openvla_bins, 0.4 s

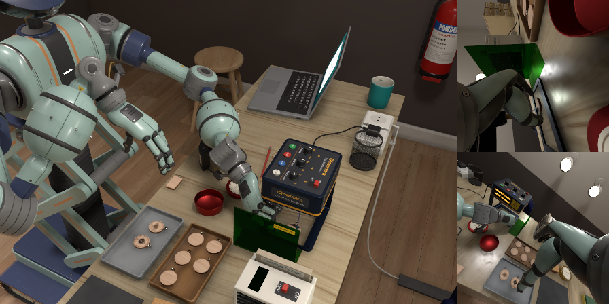R -181 9 958, -1 77 63, 89 29 -35, 96, tips 15 -12 123, 21 106 124, 4 106 125, -13 107 122. L 128 171 1109, 81 50 30, 11 -63 76, 33, tips 15 -14 124, 15 -79 126, 6 -44 75, -10 -40 66. Camera 862, 0 -77 -63

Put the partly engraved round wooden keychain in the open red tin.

128 128 128 128 128 128 255 128 128 128 128 128 128 128 128 128 128 128 128 151 142 125 128 128 128 86 128 128 128 128 128 128 128 128 128 128 128 128
